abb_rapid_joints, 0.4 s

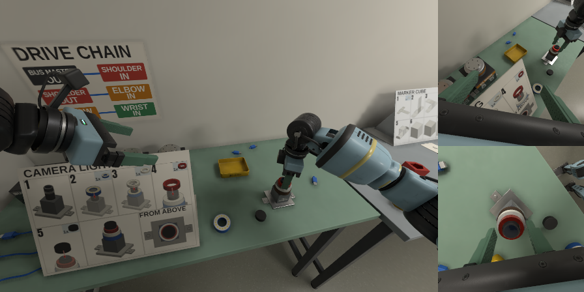R joints 86 39 -62 90 -108 103 156, 536 -251 112, 0 0 -100, -93 37 0, 53. L joints 89 57 -42 133 77 -76 -161, 456 167 336, 59 -51 -63, -73 -67 -14, 110. Torso joints 465. Base. Camera 163 -3 547, 80 -3 -60, -4 -100 0
T_ROB_R: MoveAbsJ [86.2,39.1,-61.6,90.3,-108.1,103.2,156.2], vmax, fine, tool0;
T_ROB_R: g_MoveTo 52.7;
T_ROB_L: MoveAbsJ [88.8,56.7,-41.8,132.6,77.0,-75.8,-160.6], vmax, fine, tool0;
T_ROB_L: g_MoveTo 110.0;
Set_torso [464.9];
Set_base [0.0,0.0,0.0];

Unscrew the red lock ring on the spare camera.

T_ROB_R: MoveAbsJ [86.1,39.0,-61.4,90.0,-108.0,103.3,158.3], vmax, fine, tool0;
T_ROB_R: g_MoveTo 31.7;
Set_base [-0.1,0.0,0.0];
